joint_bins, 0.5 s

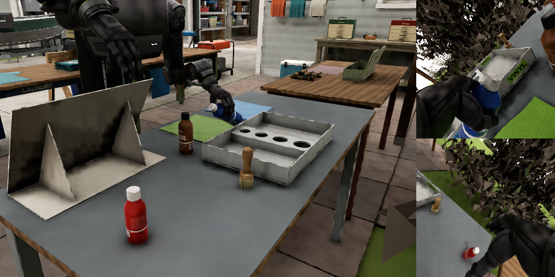R joints 2 129 -13 126 91 -30 44, 440 -361 1139, 0 0 -100, 100 0 0, 81, tips 13 -10 103, 18 89 104, 3 89 105, -11 90 102, -24 88 86. L joints -25 24 -15 140 0 -63 20, 354 157 894, 18 -5 -98, -97 18 -18, 43, tips 13 -14 104, 18 -68 105, 4 -71 105, -10 -72 102, -23 -69 92. Torso joints 795. Base. Camera 979 -810 1260, -54 76 -37, 82 58 0

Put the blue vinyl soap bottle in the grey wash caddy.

128 128 128 128 128 128 128 255 128 128 128 128 128 128 128 128 128 128 128 128 128 128 128 114 137 157 128 182 154 144 89 127 128 128 128 128 128 128 128 128 128 128 128 129 129 128 128 128 128 128
